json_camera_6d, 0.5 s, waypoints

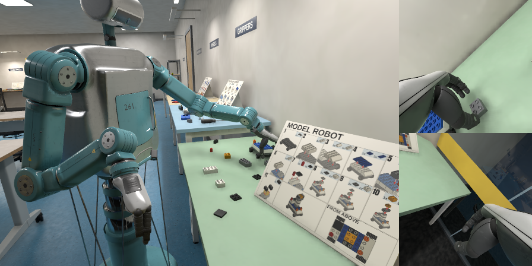R -130 231 525, 4 96 26, 44 22 -87, 15, tips 15 26 124, 15 68 125, 7 44 74. L 333 107 1084, 4 96 27, -98 10 -18, 50, tips 15 -14 124, 24 -79 126, 6 -79 125. Base. Camera 458, -4 -96 -27
{"right": {"position": [-0.130, 0.231, 0.525], "rotation": [0.895, -0.155, 0.417, 0.443, 0.217, -0.870], "gripper": 0.015, "thumb": [0.015, 0.026, 0.124], "index": [0.015, 0.068, 0.125], "middle": [0.007, 0.044, 0.074]}, "left": {"position": [0.333, 0.107, 1.084], "rotation": [0.201, 0.256, -0.945, -0.979, 0.096, -0.182], "gripper": 0.050, "thumb": [0.015, -0.014, 0.124], "index": [0.024, -0.079, 0.126], "middle": [0.006, -0.079, 0.125]}, "base": [0.000, 0.000, 0.000]}

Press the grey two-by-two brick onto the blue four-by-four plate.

{"right": {"position": [-0.130, 0.231, 0.525], "rotation": [0.896, -0.153, 0.418, 0.443, 0.215, -0.870], "gripper": 0.014, "thumb": [0.015, 0.026, 0.124], "index": [0.015, 0.068, 0.125], "middle": [0.007, 0.044, 0.074]}, "left": {"position": [0.333, 0.119, 1.088], "rotation": [0.201, 0.255, -0.946, -0.979, 0.098, -0.181], "gripper": 0.043, "thumb": [0.015, -0.019, 0.124], "index": [0.024, -0.074, 0.126], "middle": [0.006, -0.074, 0.125]}, "base": [0.000, 0.000, -0.001]}
